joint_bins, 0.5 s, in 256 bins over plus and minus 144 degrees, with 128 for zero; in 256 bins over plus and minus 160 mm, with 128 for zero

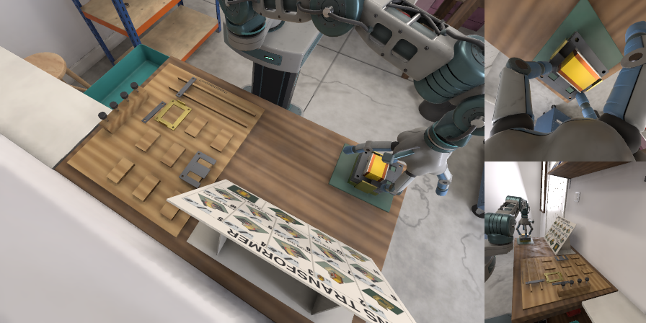R joints -11 -64 63 41 -1 75 -107, 367 552 74, 0 1 -100, -100 -4 0, 72, tips 0 -45 158, 119 0 142, 0 45 158, -115 0 144. Torso joints 592. Base. Camera 758 335 617, -37 -21 -91, -51 86 1

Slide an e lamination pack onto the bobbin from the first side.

130 126 128 129 128 127 128 90 128 125 130 130 128 126 128 130 129 126 128 127 128 128 128 128
